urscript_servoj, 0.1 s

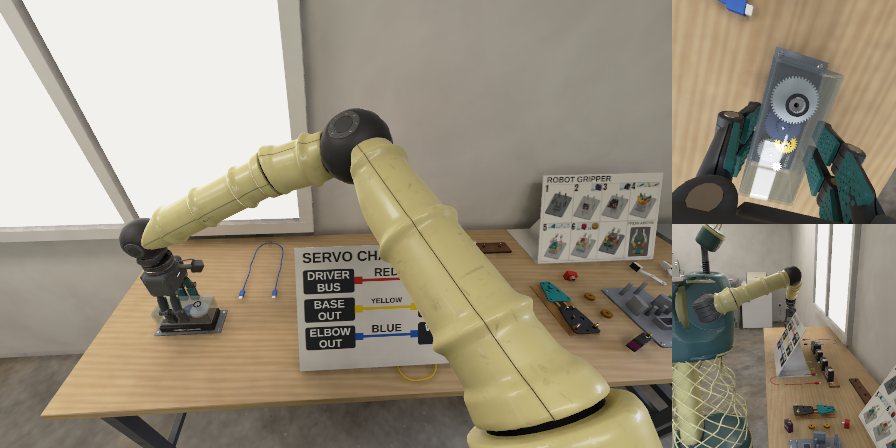R joints 110 -12 63 85 115 63 -1, 611 344 897, -1 -1 -100, -100 6 1, 57. Torso joints 630. Base. Head -6 37. Camera 137 -9 1493, 80 -8 -60, -10 -99 0
servoj([1.9173, -0.2029, 1.1033, 1.4847, 2.0088, 1.1072, -0.0127])
rq_move(125)
set_torso([0.630])
set_base([0.000, 0.000, 0.0000])
set_head([-0.1049, 0.6439])

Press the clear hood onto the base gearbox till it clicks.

servoj([1.9119, -0.2055, 1.0996, 1.4823, 2.0055, 1.1039, -0.0117])
rq_move(145)
set_base([0.000, 0.000, 0.0003])
set_head([-0.1030, 0.6448])
